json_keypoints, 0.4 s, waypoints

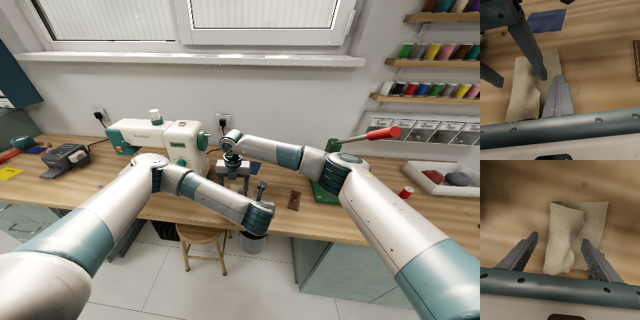R 627 92 30, -1 0 -100, 3 -100 0, 88. L 602 10 26, 76 6 -65, 3 -100 -5, 0. Base. Camera 143 10 587, 79 9 -61, 11 -99 0
{"right": {"points": [627.4, 92.4, 149.8, 625.1, 145.9, 29.6, 628.3, 38.2, 29.9]}, "left": {"points": [511.3, 2.8, 103.7, 602.8, -0.2, 25.4, 602.1, 19.8, 26.5]}, "base": [0.0, 0.0, 0.000]}

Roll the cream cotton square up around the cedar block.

{"right": {"points": [627.3, 97.6, 136.7, 625.3, 145.0, 17.0, 628.0, 51.2, 16.5]}, "left": {"points": [515.9, 3.5, 88.2, 610.7, 3.0, 14.0, 610.0, 23.0, 15.7]}, "base": [0.0, -0.1, 0.000]}
